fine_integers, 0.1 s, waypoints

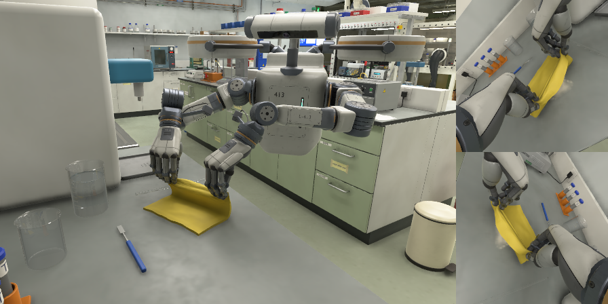R 464 -271 66, -5 -1 -100, 98 20 -5, 0, tips 15 43 124, 18 58 125, 4 56 126, -13 50 121, -28 52 110. L 510 -128 64, 1 -3 -100, -65 76 -3, 0, tips 15 -37 125, 22 -51 126, 4 -50 125, -13 -47 121, -28 -49 109. Camera 1181 73 402, -92 -24 -32, -26 97 1
46365,-27051,6589,-19642,-24043,584,0,1495,4280,12430,1818,5810,12548,384,5647,12575,-1255,4988,12119,-2774,5191,10960,50974,-12814,6431,-10843,29477,-557,0,1547,-3669,12514,2239,-5121,12595,386,-4980,12528,-1264,-4724,12143,-2783,-4938,10925

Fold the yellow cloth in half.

46284,-27360,6484,-19723,-24059,570,0,1973,7579,10621,1952,3840,11715,437,4497,12003,-1254,4993,12118,-2767,5197,10960,51154,-12442,6311,-10683,29466,-523,0,1973,-7324,10699,1828,-2917,11575,486,-4127,12074,-1262,-4760,12169,-2778,-4960,10923
